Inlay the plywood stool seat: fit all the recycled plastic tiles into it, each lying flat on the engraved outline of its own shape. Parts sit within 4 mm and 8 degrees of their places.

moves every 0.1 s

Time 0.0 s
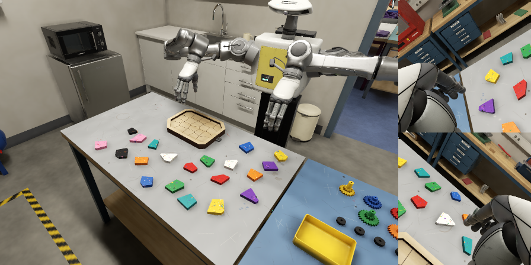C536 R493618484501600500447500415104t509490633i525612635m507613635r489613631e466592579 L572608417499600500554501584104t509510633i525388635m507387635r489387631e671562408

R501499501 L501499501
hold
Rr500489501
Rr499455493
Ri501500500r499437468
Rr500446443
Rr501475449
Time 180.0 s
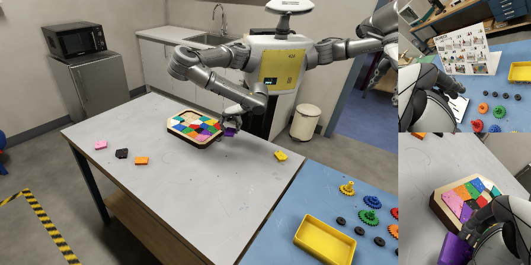C536 R542655465505600503408504538041t514522634i525579636m507579635r489547560e489570455 L648578405500600499492500600104t509510633i525388635m507387635r489387631e724547471

R464500545505547502500t499514497m500493499
R464500545506547501500t499514497
R463499547506547501500t499514497
R462498549505548502500t499514497
R463499550505548503500t499514497
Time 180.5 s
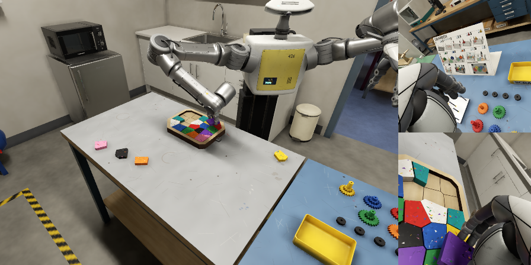C536 R521655491507600507477495597041t514522634i525579636m507579636r489547560e463568490 L648578405500600499492500600104t509510633i525388635m507387635r489387631e724547471

R464500551506547503500t499515497
R464499550506546503500t499515497i500493499
R464499547506545503500t499514497
R468503542505539503500t499514497
R475507535504531503500t499514497e511483550
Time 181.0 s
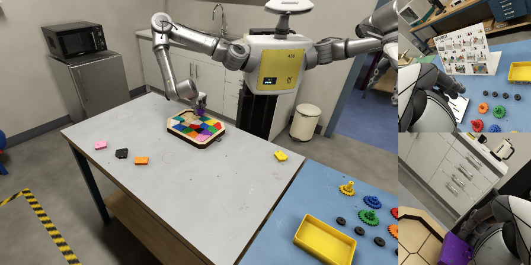C536 R503656515508599511553487584041t514522634i526579636m507579636r489547560e459554538 L648578405500600499492501600104t509510633i525388635m507387635r489387631e724547471

R485510523503519502500t499514497
R493510512501509501500t499514497
R498506504501503501500t499514497
Rt499514497
Rt499514497
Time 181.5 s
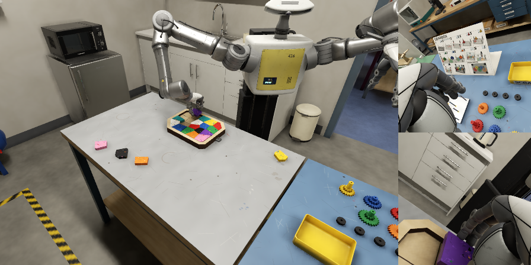C536 R499660519508599512564485576041t514522634i526579636m507579636r489547560e461552545 L648578405500600500492500600104t509510633i525388635m507387635r489387631e724547471

R502499502t499514497
R501500502t499514497
R501503501t498514497
R501506500t498514497
R501510500500501500500t498514497
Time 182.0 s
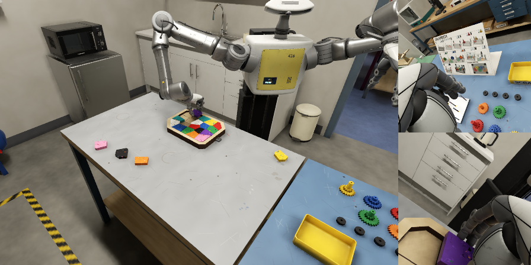C536 R500662519508599512564485576041t514522634i526579636m507579636r489547560e460553543 L648578405500600499492501600104t509510633i525388635m507387635r489387631e724547471

R501512501t498514497
R502508501500500500500t498514497
R502503502t498514497
R505501501t498514497
R507500501t498514497
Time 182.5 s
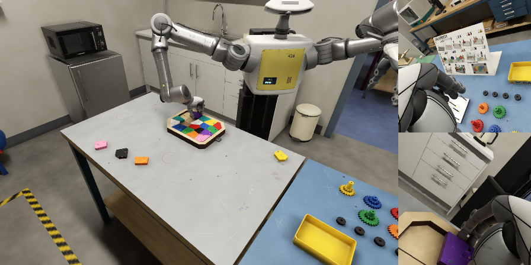C536 R500665519509599512564485575041t514522634i526579636m507579635r489547560e459554539 L648578405500600499492501600104t509510633i525388635m507387635r489387631e724547471

R506499501t498515497
Rt498515497
Rt498515497
Rt498515497
Rt499511498i499495499m500495499
Rt500504500i500498500m500498500
Rt500499500i500501500m500501500
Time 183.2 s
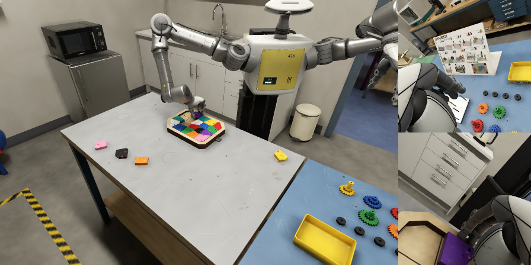C536 R502665519509599512564485575041t514521634i526579636m507579636r489547560e459555539 L648578405500600499492501600104t509510633i525388635m507387635r489387631e724547471

hold
Ri500501500m500501500
Rt500499500i500501500m500501500
Rt500498500i500503500m500503500
Rm500503500
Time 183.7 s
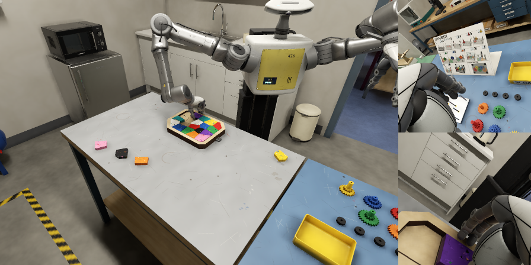C536 R502665519509599512564485575047t513519634i526582636m507582636r489547560e459555539 L648578405500600499492501600104t509510633i525388635m507387635r489387631e724547471

Rt500499500r500499501
Rr500498505
R501497501t500501500r500499506
R501488501r500499506
R498478499500498500500r500499506
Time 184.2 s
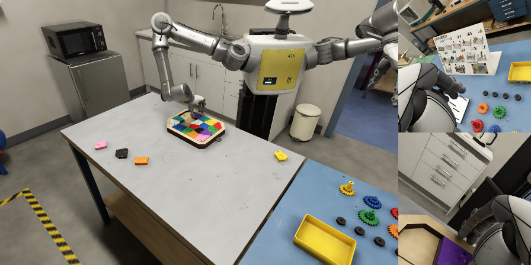C536 R502663519509599512564485575048t513519634i526583636m507583636r489545566e460554540 L648578405500600499492500600104t509510633i525388635m507387635r489387631e724547471

R487476489498489499500
R474480478497479498500r500499503
R461488467496469498500m500499500
R453496460496463499500t500498500i500501500m500501500
R451500457495460499500t499495500i500505500m500505500
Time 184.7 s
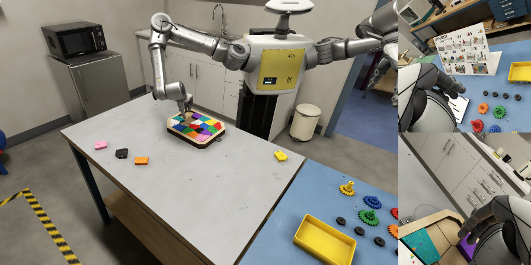C536 R484655504508599510521489597049t513518634i526584636m507583636r489543571e459554537 L648578405500600499492501600104t509510633i525388635m507387635r489387631e724547471

R452501457495459500500t499493500i500507500m500507500
R451501458495459500500t499494500
R449501457495459501500
R449500456496460501500
R449499456496459501500
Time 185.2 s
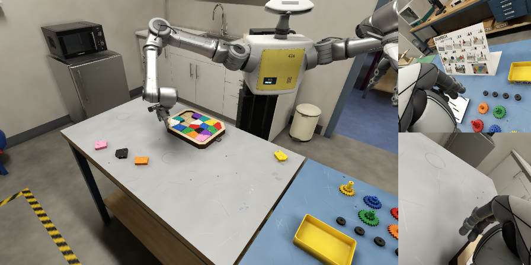C536 R457656482505600506450497587062t512512634i526590636m507590636r489543571e457558525 L648578405500600499492501600104t509510633i525388635m507387635r489387631e724547471

R450499457496459502500
R450498458495459502500
R450498459496459502500
R449498460496459503500
R449498458496459503500
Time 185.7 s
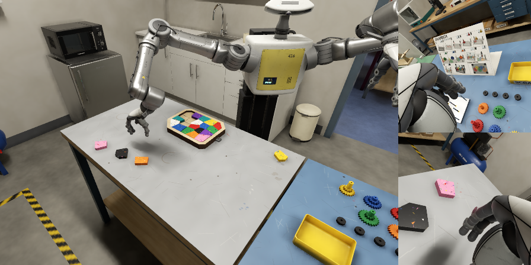C536 R432656462502600503407501538062t512512634i526590636m507590636r489543571e457558523 L648578405500600499492501600104t509510633i525388635m507387635r489387631e724547471

R451499459496460503500
R459507466497466503500
R469514474497474503500
R482518485498485502500
R493517494498493501500
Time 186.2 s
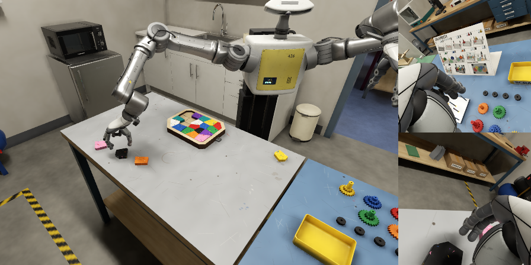C536 R413663445499600501401499485062t512512634i526590636m507590636r489543571e457561518 L648578405500600499492501600104t509510633i525388635m507387635r489387631e724547471

R499510499
hold
R501499501
hold
R500500501
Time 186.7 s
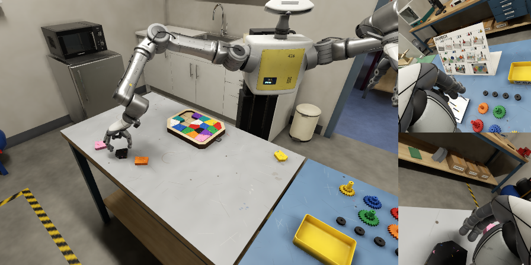C536 R413665445499600499401498484062t512512634i526590636m507590636r489543571e457562517 L648578405500600499492501600104t509510633i525388635m507387635r489387631e724547471

R500507500
R499514500
R500515500
R501510500
R501504501
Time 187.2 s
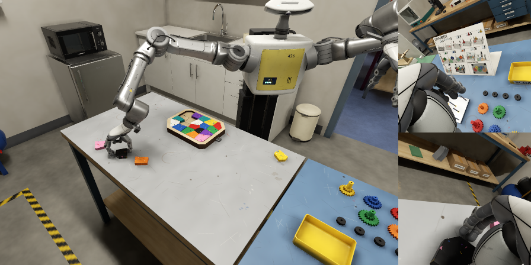C536 R412671444499600499401499484062t512512634i526590636m507590636r489543571e457565514 L648578405500600499492501600104t509510633i525388635m507387635r489387631e724547471

hold
hold
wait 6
R501498501t501505500i500497500m500496500
Rt501506500i500495500m500495500
Rt501506500m500495500
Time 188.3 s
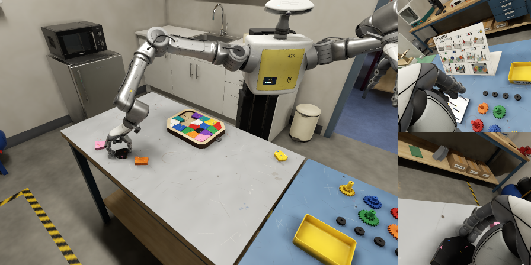C536 R412671444498600499401498484056t513515634i526588636m507587636r489543571e457565514 L648578405500600499492501600104t509510633i525388635m507387635r489387631e724547471

Rt501504500i500495500m500495500
Rt500499500i500495500m500499500
Ri500499500
Rt500506499i499499499m500497499r500500499
Rt501514498i499497499m499494498r500500497
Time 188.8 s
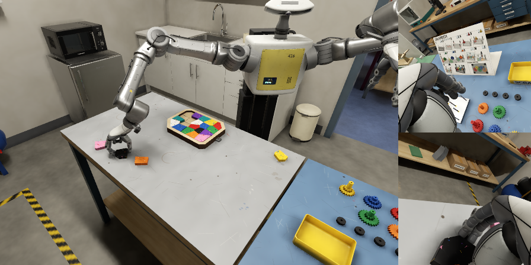C536 R412671444498600499401498484052t513516634i526584635m507584635r489543571e457565514 L648578405500600499492501600104t509510633i525388635m507387635r489387631e724547471

Rt501516498i499494499m499493498
Rt501514498r500500497
Rt501515498i500492499m500492498r500500497
Rt501514498r500500497
R501494502t500514498r500500497
R501486502t500515498m500492499r500501497
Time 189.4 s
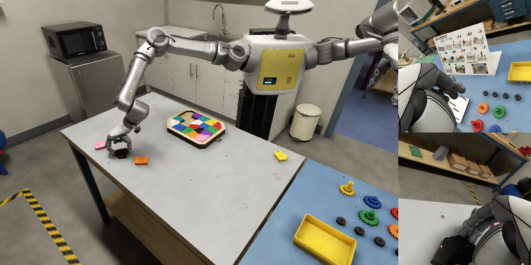C536 R412671445498600499401498484050t513518634i526584635m507583635r489543565e457565514 L648578405500600499492501600104t509510633i525388635m507387635r489387631e724547471

R504475504500503500500t500515498r500501497
R511466509500509500500t500515498r500501497
R521467521501518499500t500515498r500501498
R532476535501529499500t500515498
R541487544502537498500t500515498i499494500r500502499
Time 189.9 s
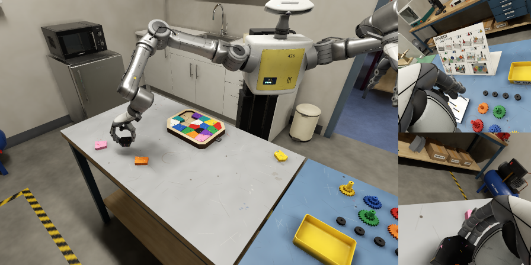C536 R420657453499600500400499509050t513517634i526583635m507583635r489545561e457558522 L648578405500600499492501600104t509510633i525388635m507387635r489387631e724547471

R545494548503541498500t500515498
R547499549503542498500t500515498
R546500550504542499500t500515498i499493499
R546500550504542499500t500515498
R547499550505542498500t500515498
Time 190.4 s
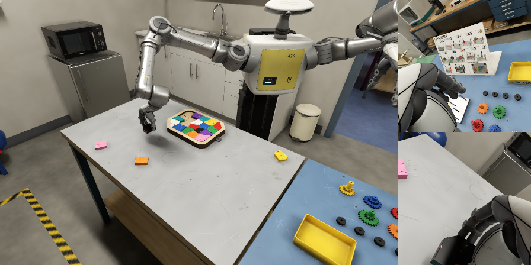C536 R444656478501600502433499574050t513518634i526583636m507583636r489547560e458556526 L648578405500600500492500600104t509510633i525388635m507387635r489387631e724547471

R548499551505543498500t500515498
R547498551505543499500t500515498e501497515
R547498551505542499500t500515498
R547500551505542499500t500515498
R547500551505542500500t500515498
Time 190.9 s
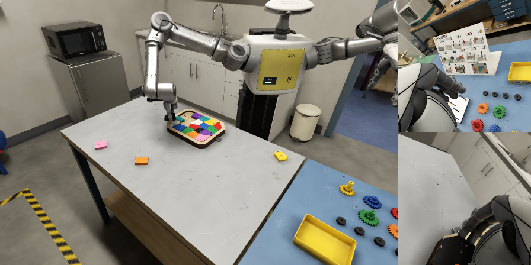C536 R469656504504600507503493600050t513517634i525583636m507583636r489547560e460552536 L648578405500600500492500600104t509510633i525388635m507387635r489387631e724547471

R546499549505542500500t500515498
R542500545505538500500t500515498
R535503539505532500500t500515498e509490522
R525507529503524500500t500515498e506495514
R514510516502514499500t500515498e500501504
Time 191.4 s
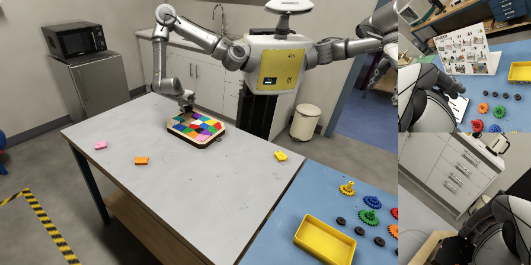C536 R487657523507599511557487581050t513517634i525583636m507583636r489547560e464546548 L648578405500600499492501600104t509510633i525388635m507387635r489387631e724548471

R506509508501506499500t500515498
R502505503t500515498i500494499
Rt500515498
Rt499515498
Rt499515498
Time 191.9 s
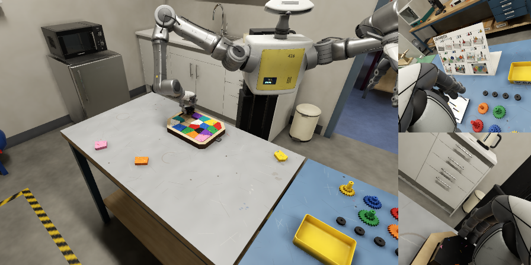C536 R489661526509599511564486576050t513517634i526583635m507583636r489547560e464547547 L648578405500600499492501600104t509510633i525388635m507387635r489387631e724547471

R501500501t499515498
R501502500t499515498
R500506499t499515498
R500511500t499515498
R501511501t499515498
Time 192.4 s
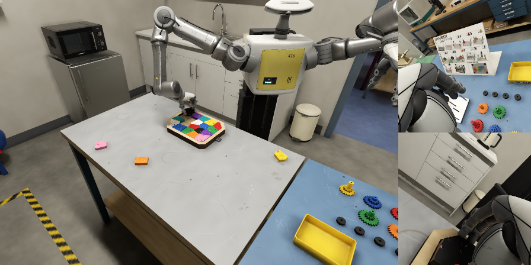C536 R489663526509599511564486576050t513517634i526583635m507583636r489547560e463548545 L648578405500600499492501600104t509510633i525388635m507387635r489387631e724547471

R501506501t499515498
R502501503t499515498
R505500507t499515498
R505500508t499515498
R503499505t499515498m500494499
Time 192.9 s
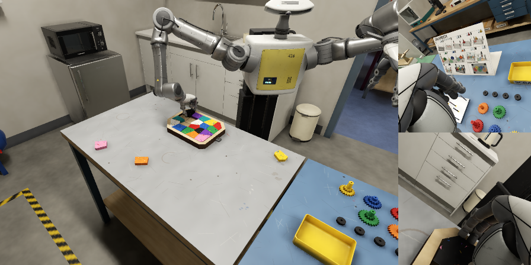C536 R491665528509599511564486576050t513517634i526583635m507582635r489547560e462549544 L648578405500600499492501600104t509510633i525388635m507387635r489387631e724547471

Rt499516497
Rt499516498
Rt499516497
Rt500508499i500497500m500497499
Rt500500501i500499500m500499500
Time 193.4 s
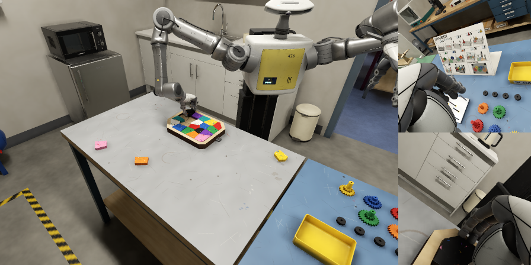C536 R491665528509599511564486576050t513516634i526583635m507583635r489547560e462548544 L648578405500600499492501600104t509510633i525388635m507387635r489387631e724547471

Rt500499500i500501500m500501500
hold
Rt500500499i500502500m500502500
Ri500502500m500502500
Rt500498500i500503500m500503500
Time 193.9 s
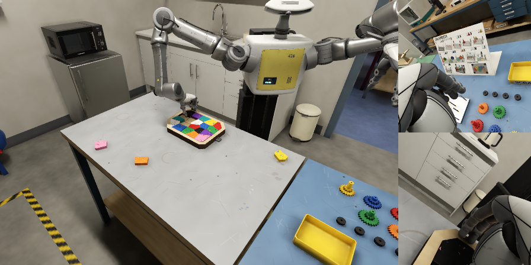C536 R491665528509599511564486576054t513514634i526585635m507585635r489547560e462549544 L648578405500600499492501600104t509510633i525388635m507387635r489387631e724547471

Rt500499500m500503500r500499502
Rr500498505
Rt500501500r500497507
R501493501r500498507
R501483501r500499505
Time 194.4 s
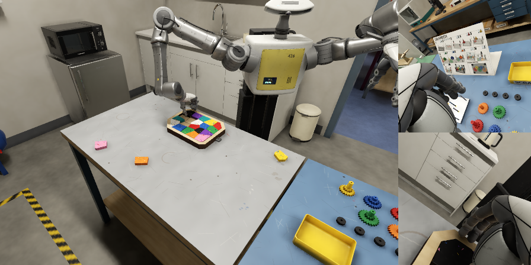C536 R491664528509599511564486576057t513514634i526587635m507587635r489543568e463548545 L648578405500600499492500600104t509510633i525388635m507387635r489387631e724547471

R497477493499495500500r500500503
R489477480498486499500r500500502
R481483464497475498500
R476492452496466498500
R473498444495461499500t499497500i500504500m500503500
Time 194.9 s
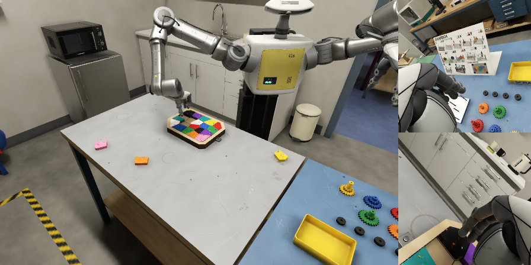C536 R482655511508599509529489595057t513514634i526587635m507588635r489543571e462549542 L648578405500600499492501600104t509510633i525388635m507387635r489387631e724547471

R473500443495460500500t499496500i500505500m500505500
R472500444495459500500
R472499445496459500500
R471498445496459501500
R471499444496459501500
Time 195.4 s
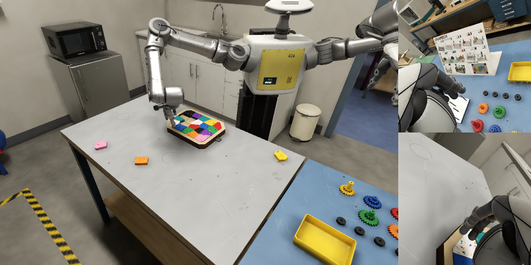C536 R466655482505600506457497590065t512510634i526592635m507592635r489543571e458558524 L648578405500600499492501600104t509510633i525388635m507387635r489387631e724547471

R471500444496459501500
R471500445496459502500
R470500444496459502500
R470501443496459502500
R470501443496459502500
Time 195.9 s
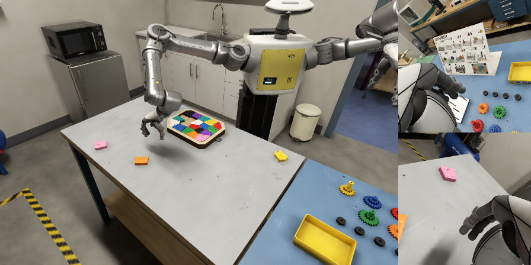C536 R450656452502600503408500538065t512510634i526592635m507592635r489543571e457562514 L648578405500600499492501600104t509510633i525388635m507387635r489387631e724547471

R471500444496459502500
R475504451497463502500
R481511461497470503500e501505488
R488516474497480502500e501507487
R495517487e501507488
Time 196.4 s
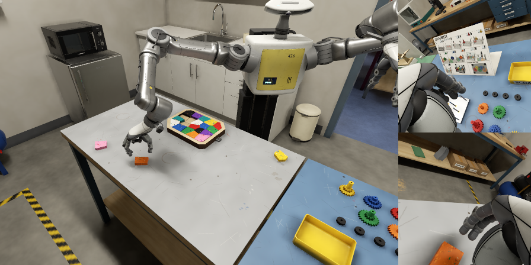C536 R439662432499600501401499487065t512510634i526592635m507592635r489543571e458565509 L648578405500600499492501600104t509510633i525388635m507387635r489387631e724547471

R499514497498497501500
hold
hold
R501499501
hold
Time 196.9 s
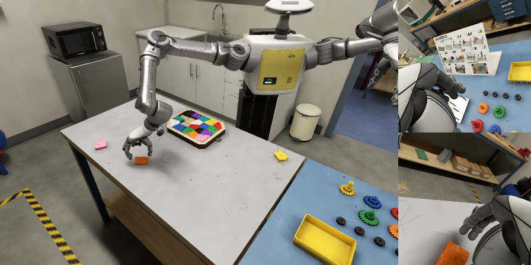C536 R438665431498600499401498486065t512510634i526592635m507592635r489543571e458566507 L648578405500600499492501600104t509510633i525388635m507387635r489387631e724547471

R501504500
R501512501
R502515501
R502512502
R501506502
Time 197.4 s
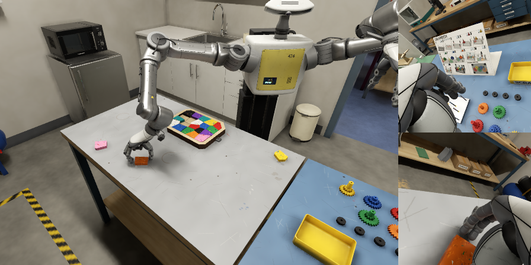C536 R439670431498600499401498486065t512510634i526592635m507592635r489543571e458568505 L648578405500600499492501600104t509510633i525388635m507387635r489387631e724547471

R501502501500500500500
hold
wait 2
Rt501505500i500496500m500497500
Rt501506500i500495500m500495500
Ri500495500
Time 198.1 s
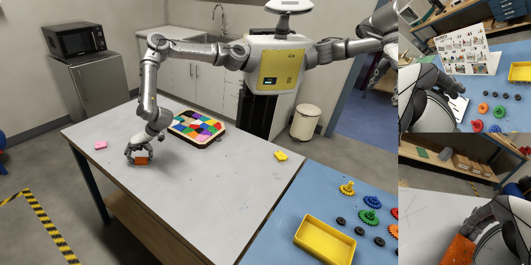C536 R439671431498600499401498486057t513515634i526588635m507589635r489543571e458569504 L648578405500600499492501600104t509510633i525388635m507387635r489387631e724547471

Rt501504500i500495500m500495500
Rt500499500i500495500m500495500
Rt499500500i499500500m499500500
Rt500507500i499499500m499499500r500500499
Rt501514499i499497500m500497499r500500497
Rt501516498i500494499m500493498
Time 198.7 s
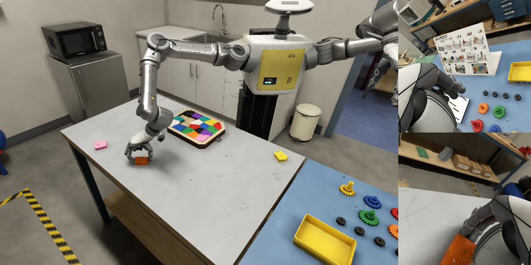C536 R439671431498600499401498486054t513516634i525586635m507587635r489543570e458569504 L648578405500600499492501600104t509510633i525388635m507387635r489387631e724547471

Rt501513498i500493499r500500497
Rt501514498i500491499m500491498r500500497
Rt501514498r500500497
R501494501t501515498r500500497
R501485501t501515498r500501497
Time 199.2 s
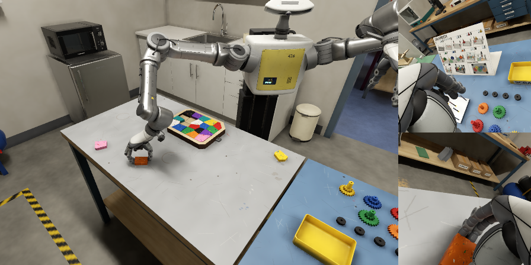C536 R439671431498600499401498486053t513516634i526585635m507586635r489544565e458568504 L648578405500600499492501600104t509510633i525388635m507387635r489387631e724547471

R504475506500496500500t501515498m499492499r500501497
R508466515500490500500t501515498r500501497
R514467530501480501500t501515498r500501498
R522477546502467501500t501515498
R528489558503458500500t501515498r500502499
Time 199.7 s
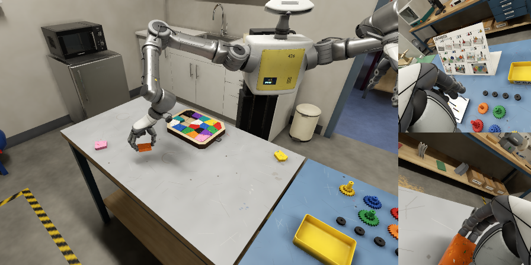C536 R444657442497600500409497459053t513516634i526585635m507586635r489545561e458557524 L648578405500600500492500600104t509510633i525388635m507387635r489387631e724547471

R530497562503454500500t501515498e514470567
R530499561503454500500t501515498e519471560
R530499560503455499500t501515498
R526498554503460498500t501515498
R519497539502470498500t501515498
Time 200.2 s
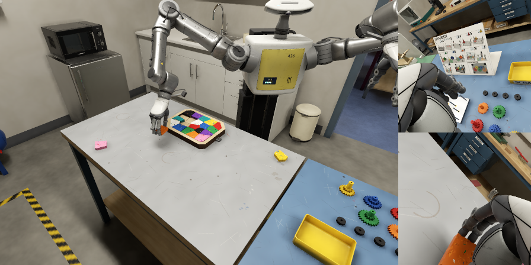C536 R459656472495600503467501406053t513516634i526585635m507586635r489547560e469540551 L648578405500600499492500600104t509510633i525388635m507387635r489387631e724547471

R513498527502478499500t500515498
R512500523502481499500t500515498e516469462
R513501524502481499500t500515498e514476464
R517500532502475499500t500515498
R524499547503465499500t500515498
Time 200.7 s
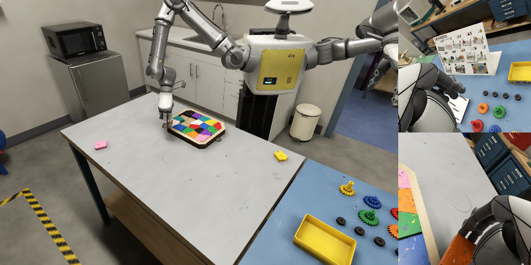C536 R465655486493600503506504400053t513516634i526585635m507586635r489547560e477525538 L648578405500600500492500600104t509510633i525388635m507387635r489387631e724547471

R529500558505457498500t500515498
R531501561506455498500t500515498
R528503555506458498500t500515498
R522506546505464498500t500515498
R515508534504474498500t500515498
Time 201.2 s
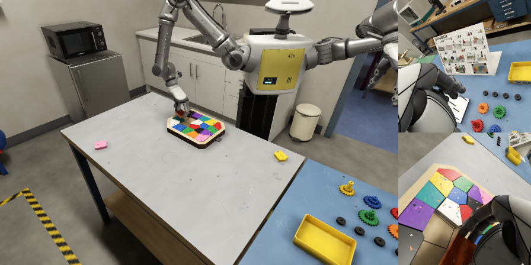C536 R479656511492600504568509427053t513516634i526585635m507586635r489547560e481521532 L648578405500600499492501600104t509510633i525388635m507387635r489387631e724547471

R509510521503485499500t500515498
R505509511502493500500t500515498
Rt500515498
Rt500515498
Rt500515498
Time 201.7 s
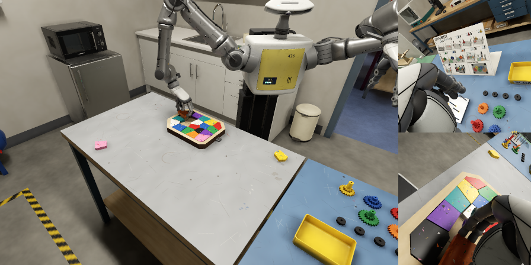C536 R482660518492599506581510443053t513516634i526585635m507586635r489547560e478524530 L648578405500600499492501600104t509510633i525388635m507387635r489387631e724547471

Rt500515498
Rt500515498
Rt500515498
R500500501t500515498
Rt500515498
Rt500515498
R501499502t500515498
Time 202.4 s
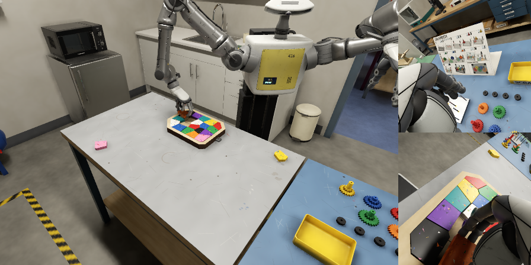C536 R482660518492599506581510443053t513516634i526585635m507586635r489547560e478524530 L648578405500600499492501600104t509510633i525388635m507387635r489387631e724547471

Rt500515498
Rt500515498
R501501502t500515498
R501504502500501501500t500515498
R501509502t500515498
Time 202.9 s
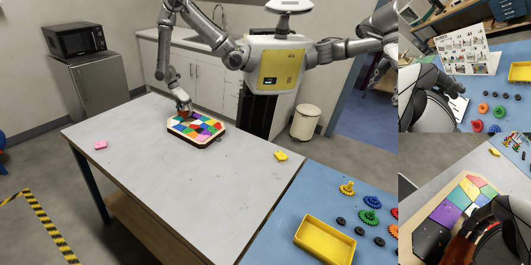C536 R482662519491599506581511442053t513516634i526585635m507586635r489547560e477525530 L648578405500600499492501600104t509510633i525388635m507387635r489387631e724547471

R501512501t500515498
R501510500t500515498
R500504500t500515498
R499500501t500515498
R498499502t500515498
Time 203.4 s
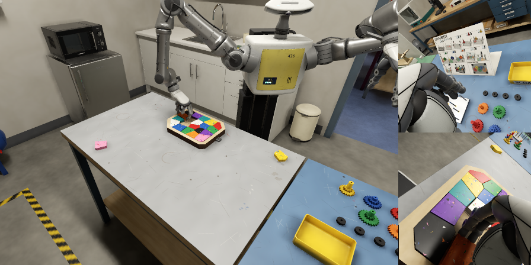C536 R481665519491599506581511442053t513516634i526585635m507586635r489547560e474528530 L648578405500600499492501600104t509510633i525388635m507387635r489387631e724547471

Rt500515498
Rt500515498
Rt500515498
Rt500515498
Rt500511499i499494500m500494499
R500500501t500504500i500498500m500498500
Rt500499500i500500499m500501500
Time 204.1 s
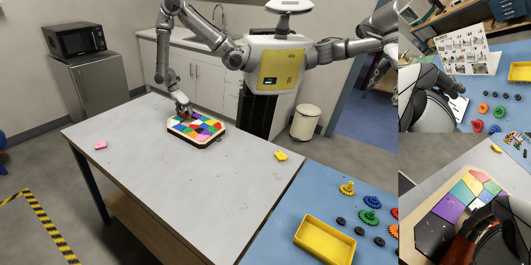C536 R481665519491599506581511442053t513517634i526586636m507587636r489547560e474528530 L648578405500600499492501600104t509510633i525388635m507387635r489387631e724547471

Ri500501500
Rt500499500
Rt500499500i500501500m500501500
Rt500497500i500502500m500502500
hold
